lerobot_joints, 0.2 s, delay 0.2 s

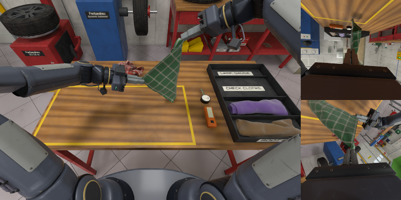R joints -13 14 -9 72 30 72 151, 528 -122 364, 32 72 -61, -53 67 52, 2. L joints 14 24 17 104 55 54 62, 481 41 194, 17 -92 -35, 99 16 4, 2. Torso joints 430. Base. Head 0 52. Camera 48 0 617, 61 0 -79, 0 -100 0
{"right_j1.pos": -12.7, "right_j2.pos": 14.5, "right_j3.pos": -9.4, "right_j4.pos": 72.1, "right_j5.pos": 30.5, "right_j6.pos": 72.4, "right_j7.pos": 151.0, "right_grip.pos": 2, "left_j1.pos": 13.9, "left_j2.pos": 24.3, "left_j3.pos": 16.7, "left_j4.pos": 104.0, "left_j5.pos": 54.9, "left_j6.pos": 53.9, "left_j7.pos": 61.6, "left_grip.pos": 2, "t1.pos": 430.5, "forward.pos": 0.0, "left.pos": 0.0, "turn_left.pos": 0.0, "pan.pos": 0.1, "tilt.pos": 52.1}

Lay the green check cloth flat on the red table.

{"right_j1.pos": -9.4, "right_j2.pos": 15.5, "right_j3.pos": -9.8, "right_j4.pos": 71.0, "right_j5.pos": 34.9, "right_j6.pos": 78.8, "right_j7.pos": 152.6, "right_grip.pos": 3, "left_j1.pos": 10.4, "left_j2.pos": 19.2, "left_j3.pos": 14.3, "left_j4.pos": 101.0, "left_j5.pos": 45.9, "left_j6.pos": 56.8, "left_j7.pos": 71.9, "left_grip.pos": 0, "t1.pos": 430.5, "forward.pos": 0.0, "left.pos": 0.0, "turn_left.pos": 0.0, "pan.pos": 0.1, "tilt.pos": 52.1}
